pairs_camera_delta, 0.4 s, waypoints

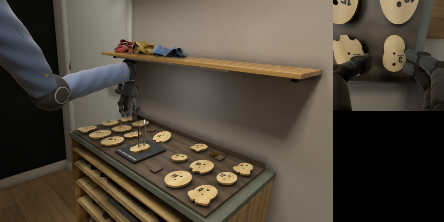R -202 19 1294, -3 95 30, -68 -24 70, 63, tips 0 -44 176, 15 42 178, -15 42 178. Base. Camera 441, 4 -96 -28

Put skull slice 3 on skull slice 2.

position x=-3 y=+6 z=+17 rotation rx=-0.1 ry=+0.5 rz=+0.3 grip=+1 thumb thumb_x=+0 thumb_y=+0 thumb_z=+0 index index_x=+0 index_y=+0 index_z=+0 middle middle_x=+0 middle_y=+0 middle_z=+0 | base forward=+0 left=+0 turn_left=+0.0
